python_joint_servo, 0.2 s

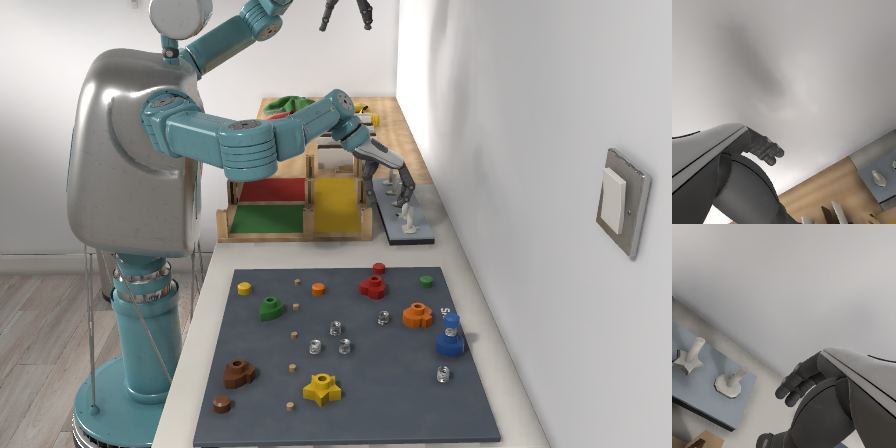R joints 118 71 -99 123 57 -80 77, 538 -349 115, 4 -2 -100, 92 -38 5, 42, tips 15 18 124, 21 75 126, 4 76 125. L joints 128 12 -55 72 66 -115 51, 562 81 413, 0 0 -100, -100 0 0, 96, tips 15 12 123, 21 -106 124, 4 -106 125. Torso joints 180. Base. Camera 103 -1614 652, 23 88 -41, 97 -25 0
right.servo_j([2.055, 1.245, -1.735, 2.140, 0.991, -1.397, 1.336])
right.gripper.move(0.042)
right.move_thumb(0.015, 0.018, 0.124)
right.move_index(0.021, 0.075, 0.126)
right.move_middle(0.004, 0.076, 0.125)
left.servo_j([2.237, 0.206, -0.960, 1.263, 1.148, -2.013, 0.890])
left.gripper.move(0.096)
left.move_thumb(0.015, 0.012, 0.123)
left.move_index(0.021, -0.106, 0.124)
left.move_middle(0.004, -0.106, 0.125)
torso.move(0.180)
base.move(0.000, 0.000, 0.000)

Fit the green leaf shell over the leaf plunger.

right.servo_j([2.053, 1.363, -1.719, 2.182, 0.979, -1.474, 1.383])
right.move_thumb(0.015, 0.018, 0.125)
right.move_middle(0.005, 0.076, 0.125)
